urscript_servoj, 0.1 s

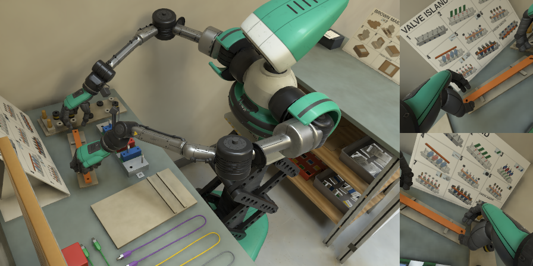R joints 100 62 -106 93 67 -43 52, 611 -297 921, 5 13 -99, 99 -9 4, 30, tips 15 25 124, 23 70 125, 6 69 125, -10 41 66, -22 39 60. L joints 96 6 -104 66 62 -49 67, 631 -96 916, 3 -14 -99, -98 17 -6, 30, tips 15 -24 124, 24 -69 125, 6 -69 125, -10 -40 66, -21 -39 60. Torso joints 259. Base. Camera 800 638 1801, -46 -57 -68, -85 50 16
servoj([1.7485, 1.0790, -1.8572, 1.6196, 1.1608, -0.7431, 0.9028]) # right
rq_move(176) # right
set_thumb([0.015, 0.025, 0.124]) # right
set_index([0.023, 0.070, 0.125]) # right
set_middle([0.006, 0.069, 0.125]) # right
set_ring([-0.010, 0.041, 0.066]) # right
set_little([-0.022, 0.039, 0.060]) # right
servoj([1.6814, 0.1053, -1.8173, 1.1472, 1.0872, -0.8537, 1.1774]) # left
rq_move(175) # left
set_thumb([0.015, -0.024, 0.124]) # left
set_index([0.024, -0.069, 0.125]) # left
set_middle([0.006, -0.069, 0.125]) # left
set_ring([-0.010, -0.040, 0.066]) # left
set_little([-0.021, -0.039, 0.060]) # left
set_torso([0.259])
set_base([0.000, 0.000, 0.0000])

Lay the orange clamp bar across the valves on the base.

servoj([1.7294, 1.0500, -1.8567, 1.5927, 1.1427, -0.7306, 0.9272]) # right
rq_move(175) # right
set_thumb([0.015, 0.024, 0.124]) # right
set_little([-0.021, 0.039, 0.060]) # right
servoj([1.6730, 0.1015, -1.8173, 1.1243, 1.0667, -0.8787, 1.2381]) # left
set_ring([-0.010, -0.041, 0.066]) # left
set_little([-0.021, -0.039, 0.059]) # left
set_base([0.000, 0.000, -0.0001])
